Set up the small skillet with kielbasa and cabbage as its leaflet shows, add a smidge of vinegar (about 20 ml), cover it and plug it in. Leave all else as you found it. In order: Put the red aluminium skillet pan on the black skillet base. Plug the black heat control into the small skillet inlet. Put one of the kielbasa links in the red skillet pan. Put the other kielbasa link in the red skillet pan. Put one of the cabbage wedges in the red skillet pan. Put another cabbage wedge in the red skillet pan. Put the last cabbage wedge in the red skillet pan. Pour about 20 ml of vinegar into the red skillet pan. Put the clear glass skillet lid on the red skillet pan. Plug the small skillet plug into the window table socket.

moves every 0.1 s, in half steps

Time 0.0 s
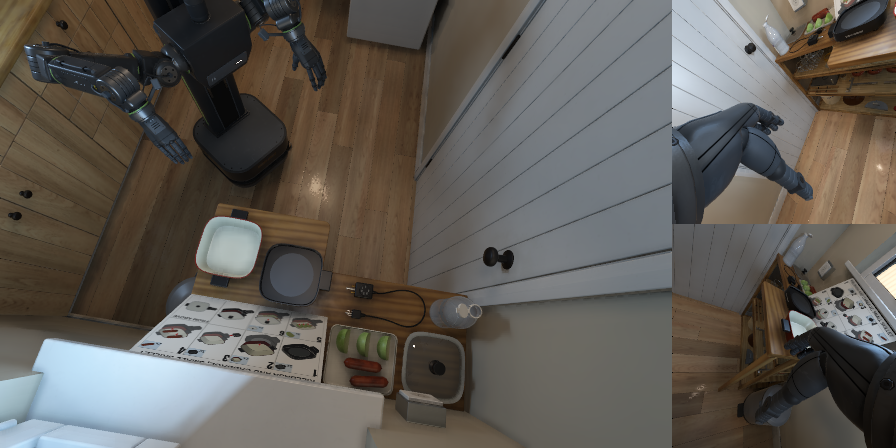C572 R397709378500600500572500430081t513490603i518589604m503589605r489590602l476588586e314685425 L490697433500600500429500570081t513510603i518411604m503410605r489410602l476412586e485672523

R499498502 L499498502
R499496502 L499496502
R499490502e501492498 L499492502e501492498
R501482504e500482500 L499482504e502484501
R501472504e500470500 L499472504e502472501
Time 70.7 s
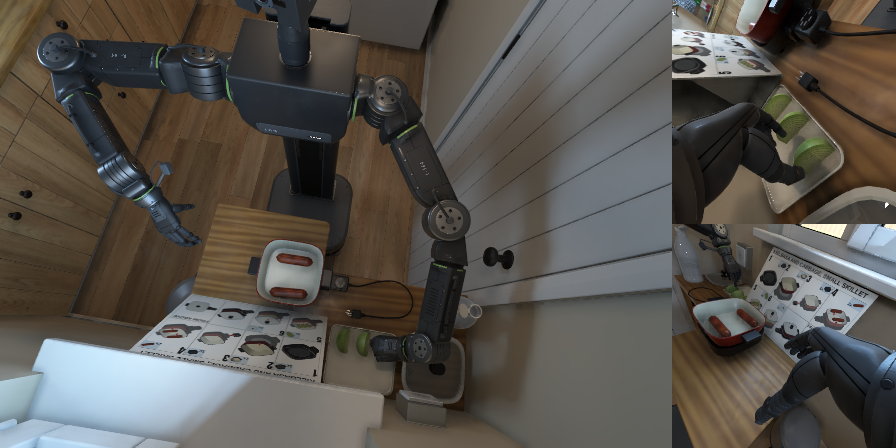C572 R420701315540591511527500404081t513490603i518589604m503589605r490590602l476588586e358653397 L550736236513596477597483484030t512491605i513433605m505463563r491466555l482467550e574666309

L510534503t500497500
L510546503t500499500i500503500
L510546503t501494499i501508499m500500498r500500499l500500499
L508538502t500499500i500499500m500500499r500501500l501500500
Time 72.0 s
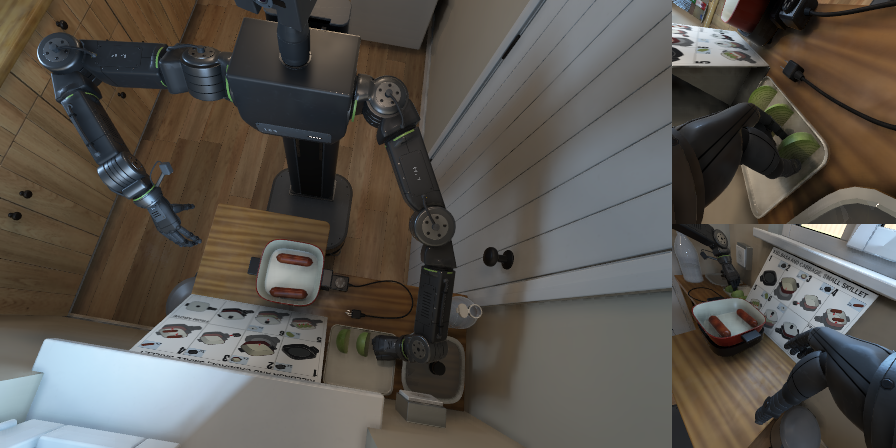C572 R420701315540591511527500404081t513490603i518589604m503589605r490590602l476588586e358653397 L552745236514596477597482483018t513481605i513439605m505463562r491467555l482467550e568672308

Lt500495500i500505500
Lt500495500i500505500
Lt500496499i500504499l500500499
Lt501490497i501511497m500500498r500499498l500500498
Lt501483495i502517495m500500497r500500497l501500498
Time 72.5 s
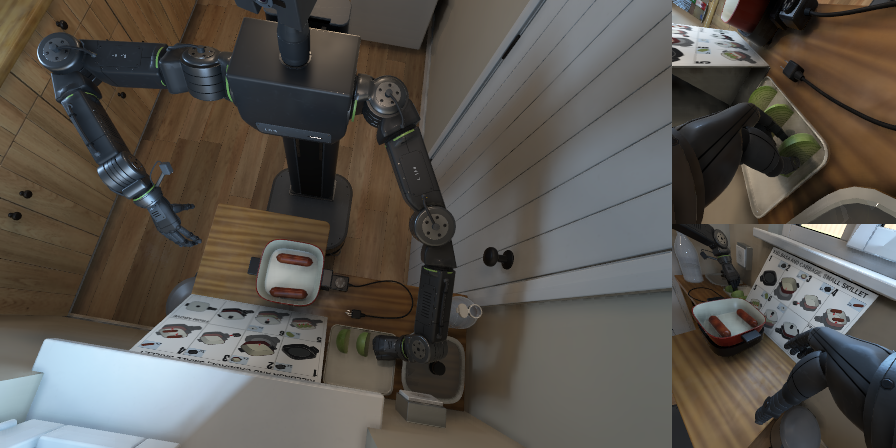C572 R420701315540591511527500404081t513490603i518589604m503589605r490590602l476588586e358653397 L552745236514596477597482483013t513479605i513442605m505463562r491466555l482467550e568672308

Lt501482495i502517495l501500498
L499496504t502482495i503517495m500500497r500500498l501500498
L499488504i503517495r500500498l501500498
L495468503m500500497r500500498l500500498e518474501
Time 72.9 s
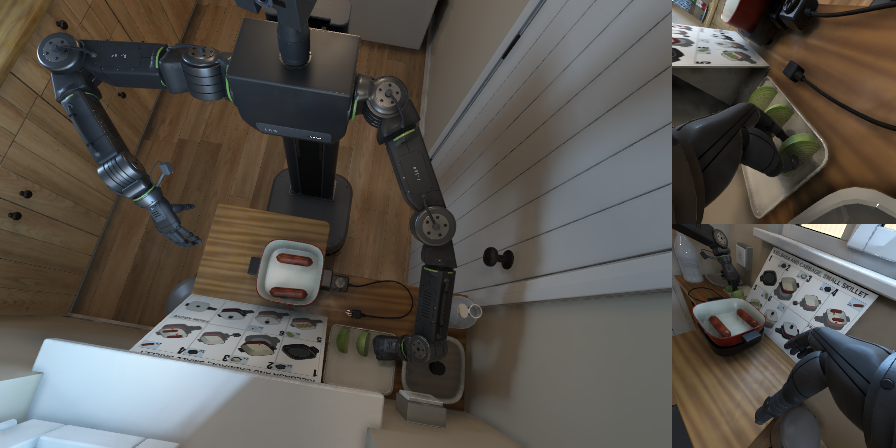C572 R420702315540591511527500404081t513490603i518589604m503589605r490590602l476588586e358653397 L552744236514596477597482483011t513477604i514444605m505463558r491466552l483467547e569672308

L491446504r500500498l500500498e529460501
L488436505t501483494i501515495m500500497r500500498l500500498e530456504
L490440506t500492498i500505499r500499498l500499498e524462504
L495458505t499501501i499498502l500499499
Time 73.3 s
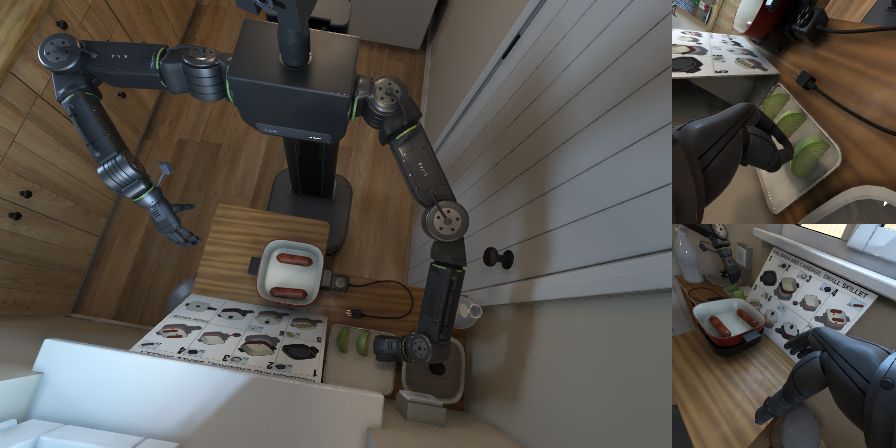C572 R420701315540591511527500404081t513490603i518589604m503589605r490590602l476588586e358654397 L550735236514596477597482484000t514464601i515457602m505463555r491466549l482467545e574665309

Lt500500501i500500501r500499499l500499500
L499500502t499505503i499495503m500500508r500500507l500501506
Lt499503503i499497503
Lt500501502i500499502
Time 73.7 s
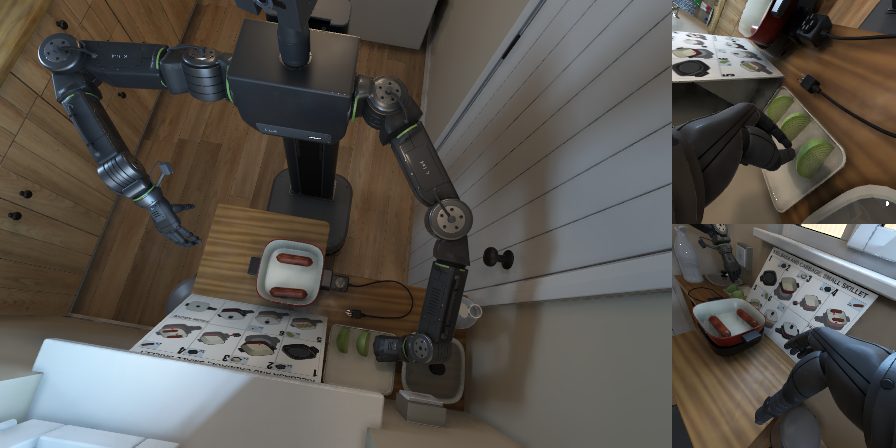C572 R420701315540591511527500404081t513490603i518589604m503589605r490590602l476588586e358654397 L550733236514596477597482483000t513467603i514453605m506464559r492466552l482467547e574664309

L501500502t500497501i500504500
Lt500497500i500505499
Lt501493498i501508498m500500499r500500499l500500499
L501496502498498499500t501498498i501502498
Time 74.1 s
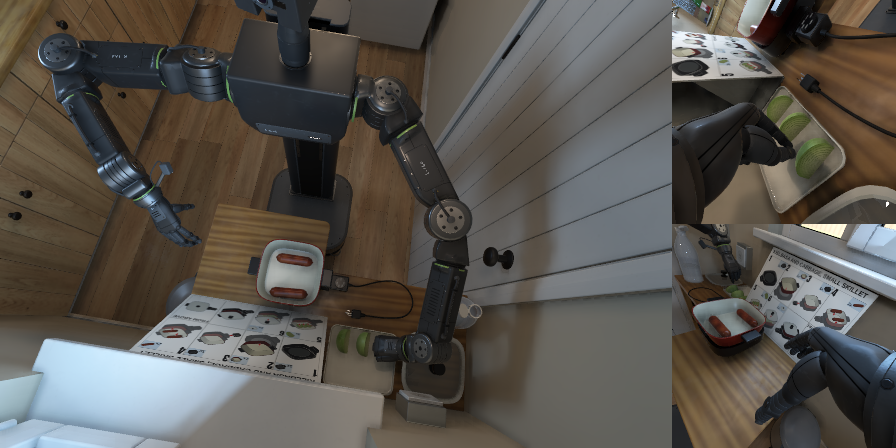C572 R420701315540591511527500404081t513490603i518589604m503589605r490590602l476588586e358654397 L550734236514596477597482483000t513466605i514456606m505463562r491466556l482468550e574664309

L502494501498494499500t500510500i499490500
L500492500498488499500t500520500i499480500m500500501l500500501
L499490498499482502500t500521501i499479501r500500501
L499492498499480502500i499486500
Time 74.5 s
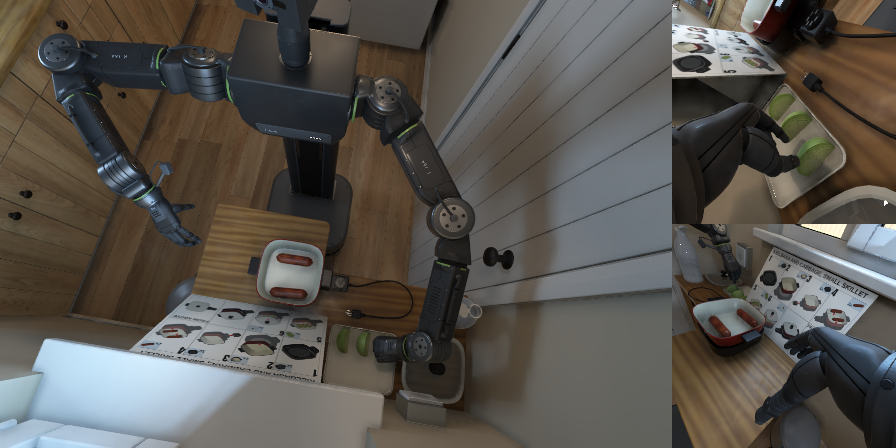C572 R420701315540591511527500404081t513490603i518589604m503589605r490590602l476588586e358654397 L550733236515596477598482489017t513481605i513439606m505463562r492466555l482468550e576663310

L499494498499482502500t500507500
L500496500
L499496502500494500500
hold
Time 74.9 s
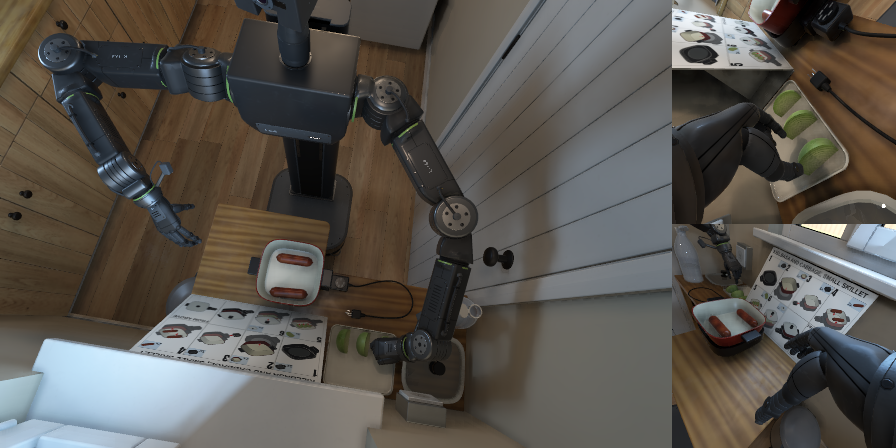C572 R420701315540591511527500404081t513490603i518589604m503589605r490590602l476588586e358654397 L550732235516596478598483496027t513488605i512434605m505463563r492466556l482468550e577663311

hold
hold
L503514505
L506530508500498500500
